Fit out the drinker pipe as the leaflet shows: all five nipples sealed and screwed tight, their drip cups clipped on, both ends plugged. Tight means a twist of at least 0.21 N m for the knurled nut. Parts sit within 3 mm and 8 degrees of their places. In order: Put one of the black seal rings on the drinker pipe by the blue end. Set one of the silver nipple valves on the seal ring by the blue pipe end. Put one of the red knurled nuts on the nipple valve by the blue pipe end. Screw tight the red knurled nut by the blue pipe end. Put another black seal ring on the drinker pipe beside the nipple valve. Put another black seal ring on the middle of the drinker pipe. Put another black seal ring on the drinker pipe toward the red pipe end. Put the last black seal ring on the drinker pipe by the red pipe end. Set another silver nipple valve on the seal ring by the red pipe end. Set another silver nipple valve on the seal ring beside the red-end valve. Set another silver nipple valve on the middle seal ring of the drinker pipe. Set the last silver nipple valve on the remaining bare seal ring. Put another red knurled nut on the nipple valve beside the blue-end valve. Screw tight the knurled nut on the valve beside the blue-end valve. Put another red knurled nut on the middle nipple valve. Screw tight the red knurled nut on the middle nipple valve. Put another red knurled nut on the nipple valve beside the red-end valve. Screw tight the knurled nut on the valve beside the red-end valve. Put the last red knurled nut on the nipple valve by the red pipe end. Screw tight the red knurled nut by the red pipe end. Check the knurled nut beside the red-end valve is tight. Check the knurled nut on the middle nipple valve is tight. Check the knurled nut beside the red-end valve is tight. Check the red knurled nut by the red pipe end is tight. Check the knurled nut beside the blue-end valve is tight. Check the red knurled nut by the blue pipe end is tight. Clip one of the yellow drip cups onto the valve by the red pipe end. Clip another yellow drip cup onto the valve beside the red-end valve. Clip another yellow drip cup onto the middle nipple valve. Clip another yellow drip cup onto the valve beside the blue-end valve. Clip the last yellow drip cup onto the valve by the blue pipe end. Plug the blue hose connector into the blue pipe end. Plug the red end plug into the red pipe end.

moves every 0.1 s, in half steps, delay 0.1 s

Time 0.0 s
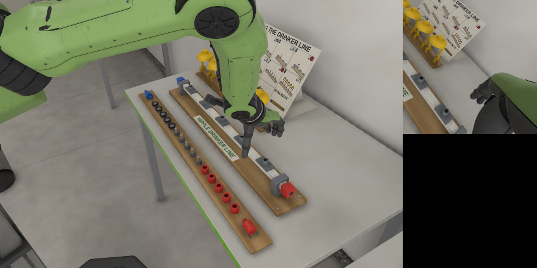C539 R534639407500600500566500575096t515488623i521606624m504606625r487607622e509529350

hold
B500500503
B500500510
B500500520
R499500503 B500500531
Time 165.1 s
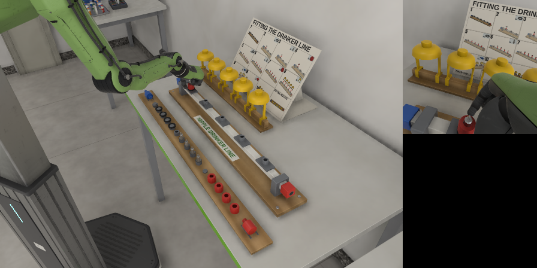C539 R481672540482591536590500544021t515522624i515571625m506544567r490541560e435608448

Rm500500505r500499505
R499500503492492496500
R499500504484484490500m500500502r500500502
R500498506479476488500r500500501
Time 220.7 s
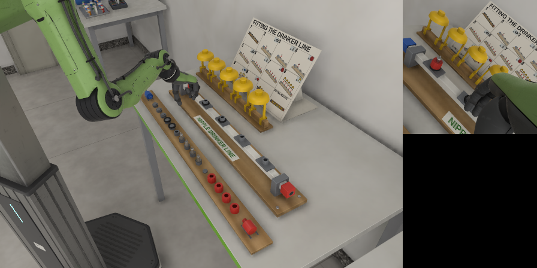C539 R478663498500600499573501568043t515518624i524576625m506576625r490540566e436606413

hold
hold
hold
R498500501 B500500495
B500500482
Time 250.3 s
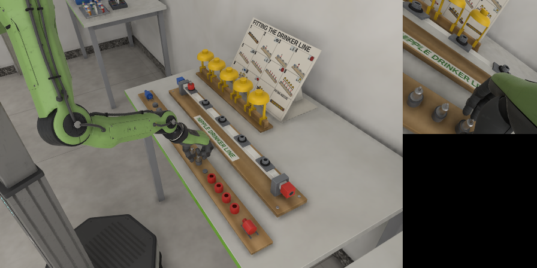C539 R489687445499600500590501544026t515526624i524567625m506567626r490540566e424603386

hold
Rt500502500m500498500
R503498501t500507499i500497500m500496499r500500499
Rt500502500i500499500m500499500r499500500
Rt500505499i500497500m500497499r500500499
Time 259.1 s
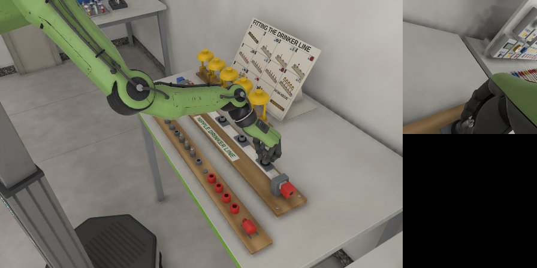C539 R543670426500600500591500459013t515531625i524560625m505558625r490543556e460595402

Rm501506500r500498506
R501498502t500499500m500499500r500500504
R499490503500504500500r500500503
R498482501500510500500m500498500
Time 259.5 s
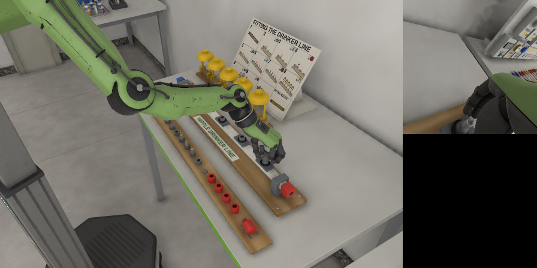C539 R543671426500600500591500458031t515524624i524569625m506571625r490540564e460595402

R499474498500516500500
R500468500500518500500
R499458503500524500500
R492452507500524500500
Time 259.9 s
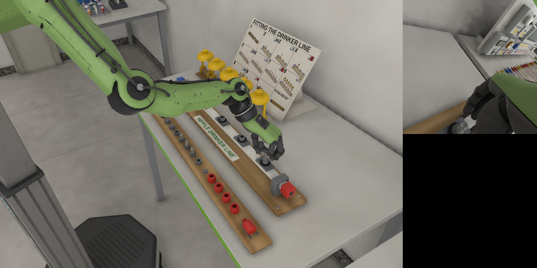C539 R542666426500600500587500450030t515524624i524569625m506569625r490540566e460594401

R470462518498508501500
R446480527498488501500
R436496530500474500500
R438502530500468500500
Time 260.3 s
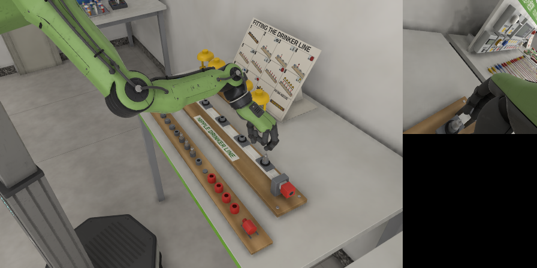C539 R537658429500600500583500445030t515524624i524569625m506569625r490540566e458594398

R444506528501466502500
R448508529501466502500
R450508528501466502500
R449508526500466500500
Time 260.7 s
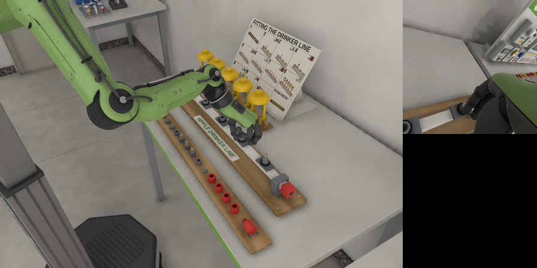C539 R525659434500600500594500466030t515524624i524569625m506569625r490540566e451596390

R449506526500466500500
R448506527502466499500
R446506529503466501500
R444506530501466502500
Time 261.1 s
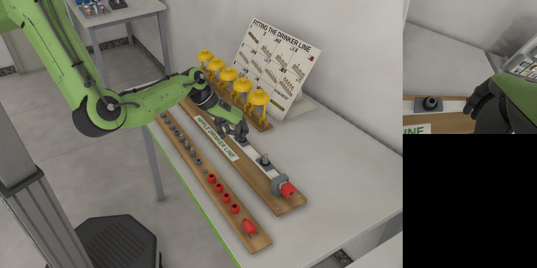C539 R515660439500600500599500489030t515524624i524569625m506569625r490540566e444597385

R442504530500466500500
R439504531500466500500
R437504532500466500500
R435504533500466500500
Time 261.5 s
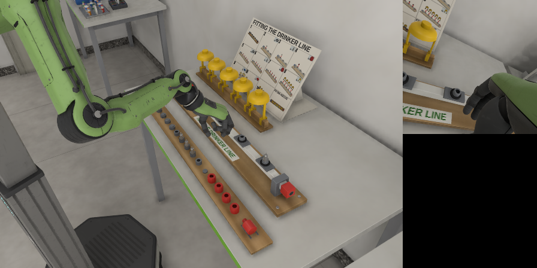C539 R504660445500600500599501514030t515524624i524569625m506569625r490540566e437598382

R431506534500466500500
R428512537500466500500
R435530535501470502500
R450548528501476502500
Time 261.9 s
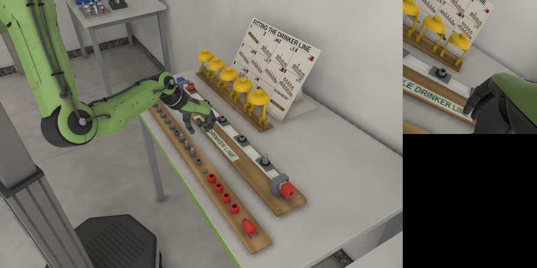C539 R491662451500600499593501537030t515524624i524569625m506569625r490540566e428600381

R471560515502484499500
R489560505502490499500
R498550501500494500500
R500536500
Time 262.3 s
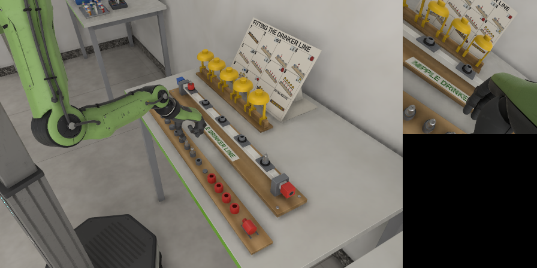C539 R484672455500600500587500549030t515524624i524569625m506569625r490540566e421603386

R502520499
hold
hold
hold
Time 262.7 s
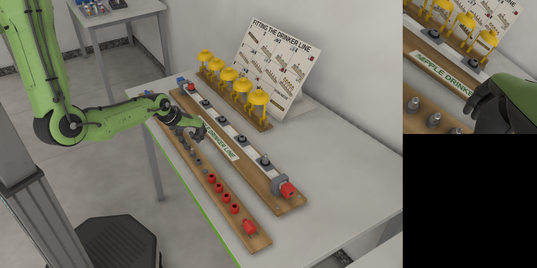C539 R484677455499600500586501550030t515524624i524569625m506569625r490540566e421605388

R500508500t500502500i500499500m500499500
R500518500500498500500t501507499i500497500m500497499r500500499
R501522502t500502500i500499500m500499500r500501500
R500524500t500505499i500497499m500497499r500500499
R500524500500498500500t500498500i500500501m500500501r500500501
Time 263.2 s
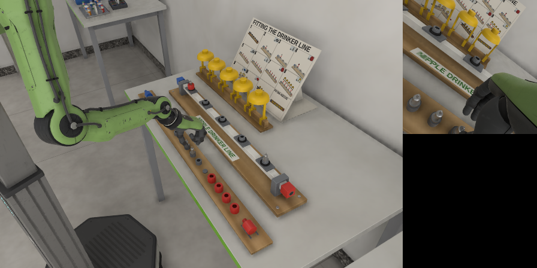C539 R484680455499600500586501551024t515528624i524567625m506567625r490540565e420605389

R499526498t500498501i500500501
R500524500t500497501
R500520500
R500512500
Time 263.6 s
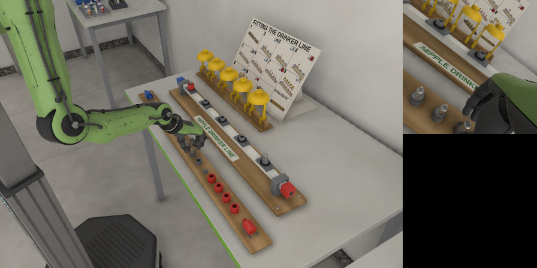C539 R484685455499600500586501552026t515527624i524567626m506567626r490540566e420606392

hold
hold
hold
Rt500506500i500493500m500494500
hold
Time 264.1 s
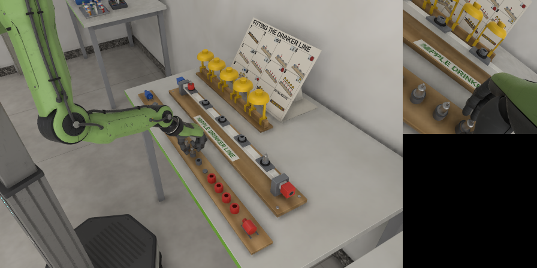C539 R484687455499600500586501552026t515526625i524567626m506567626r490540566e420606392

Rt500506500i500493500m500494500
Rt500505500i500493500m500494500
Rt500505500i500493500m500494500
Rt500505500i500492499m500494500
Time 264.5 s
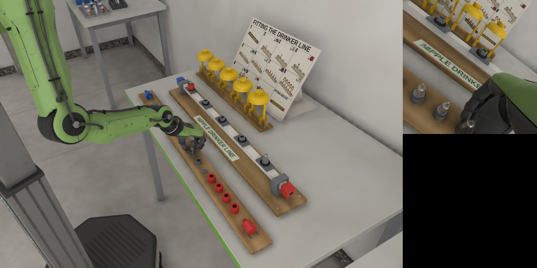C539 R484687455499600500586501552011t515533625i524558626m506560626r490540566e420606392

Rt500501499i500496499m500498499
Rt500506498i499497499m500497498r500500499
Rt501511496i498497498m500495497r500500497
Rt501509497
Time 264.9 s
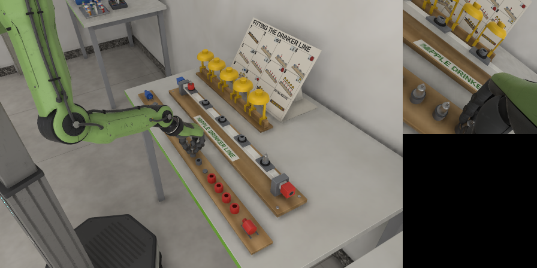C539 R484687455499600500586501552005t515535625i524553626m506557626r490540566e420606392

R498500501r500500497
Ri500496499m499493497r500500497
Rr500500497
Rt501507498r500500497
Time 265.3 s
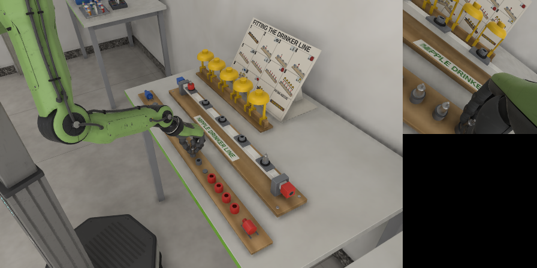C539 R484687455499600500586501552004t515537624i524553625m507558626r490540562e420606392

hold
Rr500501497
hold
R498492501
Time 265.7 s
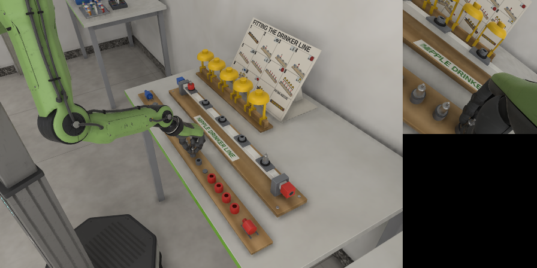C539 R484687455499600500586501552003t515537624i524552625m506558626r490541558e420606392

R498480501i499498499r500501499
R500466500
R500458500500504500500
R508446500500506500500
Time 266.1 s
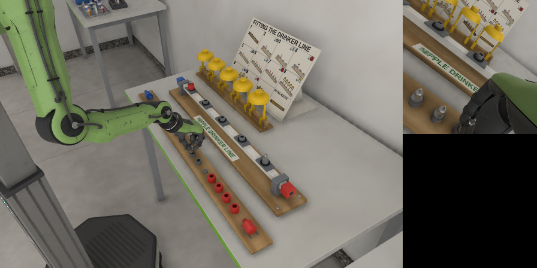C539 R484682455499600500586501551003t515537624i524552625m506557626r490542557e420606390

R516436499500510500500
R530432497500516500500
R545432497500522500500
R560440498500526500500
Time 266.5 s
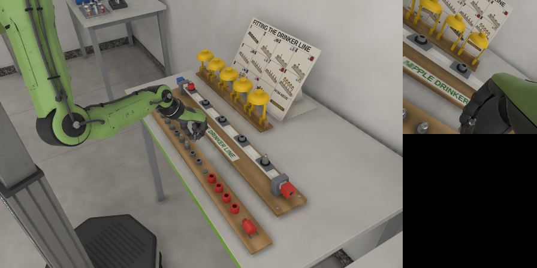C539 R489669454499600500590501543003t515537624i524552625m506557626r490542557e424603386

R568452498500530500500m500492496r500501500
R577468499500532500500
R581480498500530500500
R588490500500530500500
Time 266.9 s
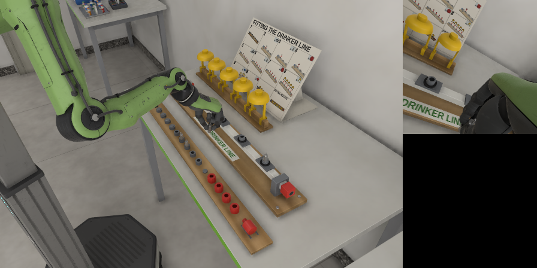C539 R503661454499600500597501523003t515537624i524552625m506557626r490543557e434602388

R590492500500528500500
R584494501498524501500t501508498
R573496500499518498500t501509497m499491495r500500499
R558506499499512498500t502510497i499497499m499490495
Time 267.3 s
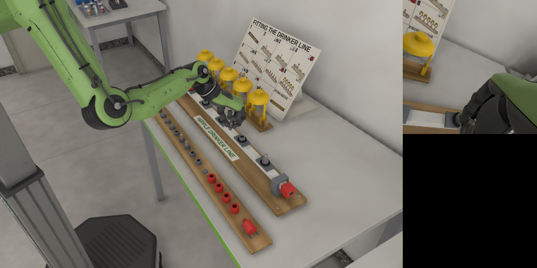C539 R520660455499600500600501505003t515537624i524552625m506557626r490543557e445601397

R541518496
R520524498500498500500t501510497
R508522498500496500500
R502512499500496500500t500506499i499498500m500492496
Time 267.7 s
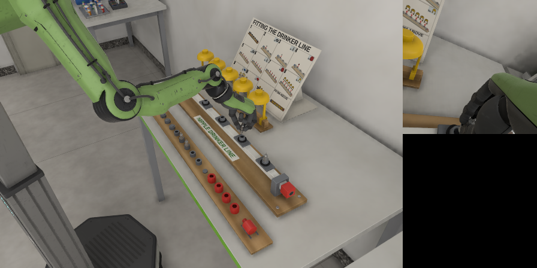C539 R527664454499600500600501502002t516537624i524552625m506557626r490543556e450601403

hold
R500500500
Rt500507498
hold
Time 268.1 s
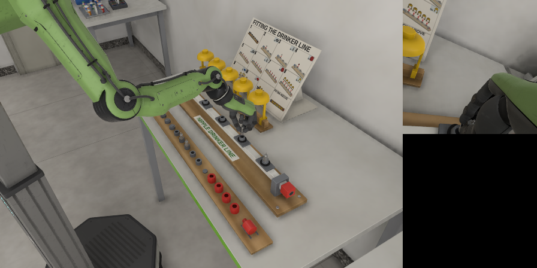C539 R527665454499600500600501503003t515536625i523552626m506556625r490543556e450601404

R500500500500498500500t500508497
R500502500499496498500t500509497
R498504501i500498499
R498504501499496498500
hold
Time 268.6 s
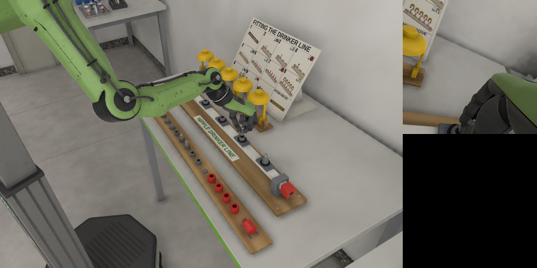C539 R527665454500600500600500505002t516537624i524552626m506556625r490543556e450601404

R498502501499496498500t500509497
hold
R500500500499496498500
R500500500499496498500t500510497
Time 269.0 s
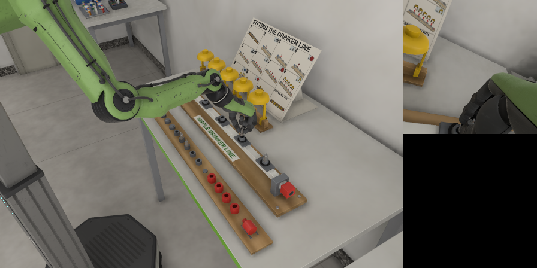C539 R527666454501600499600499508002t516537624i524552626m506556625r490543556e449601403

R498500501499496498500
R498500501499496498500i499497499m500492496
hold
R500500500501496497500
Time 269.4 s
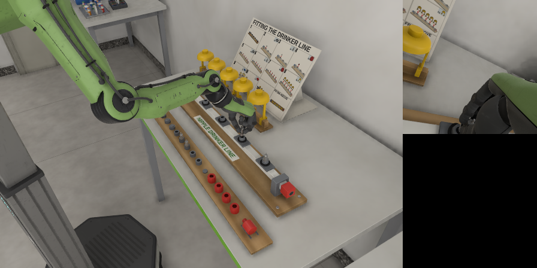C539 R527666454502600499599498511002t516537624i524552626m506556625r490543556e449601402

R499500503t500511496
R498500501499496498500
R499500503499496498500
R500502500499496498500
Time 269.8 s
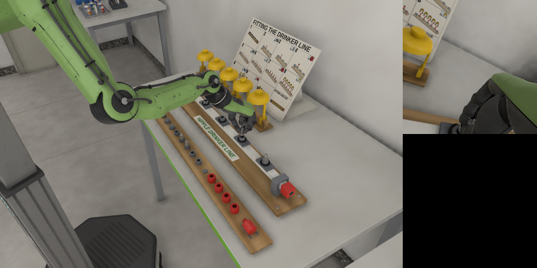C539 R527666455503600500599497513002t516537624i524552626m507556625r490543556e448601402

R500502500499496498500
hold
R497500499499496498500
R498500501499496498500
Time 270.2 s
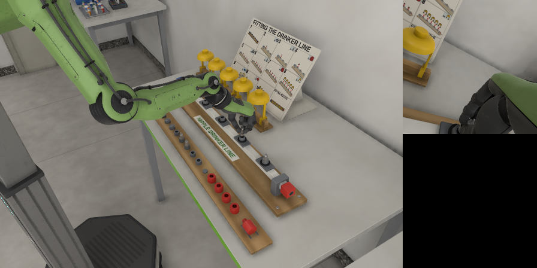C539 R527666454505600499599496516002t516537624i524552626m507556625r490543556e448601402

R498500501499496498500
R500500500499496498500
hold
R500500500499496498500
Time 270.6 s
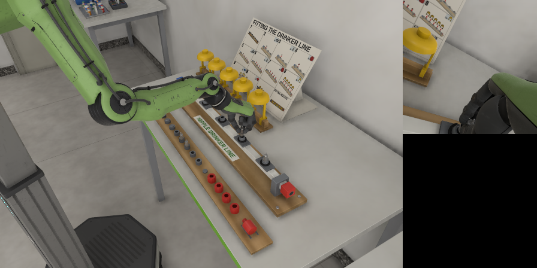C539 R527666454506600499598494519002t516537624i524552626m507556625r490543556e448601401

R498502501
R498502501499496498500
hold
hold
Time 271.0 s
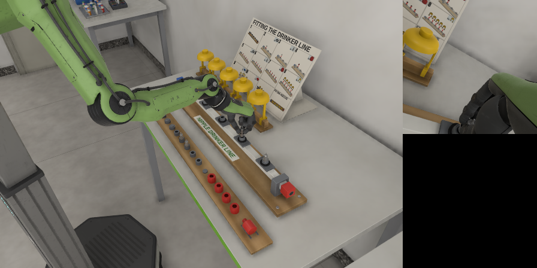C539 R527667454507600499598494521002t516537624i524552626m507556625r490543556e447601400

R501504502500498500500
R501506502
R501508502500498500500
R501506502500498500500
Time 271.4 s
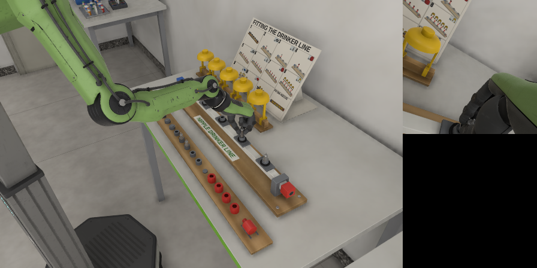C539 R527668454507600499597493523002t516537624i524552626m507556625r490543556e447601401

R501508502
R498506501500498500500
R498506501
R498508501
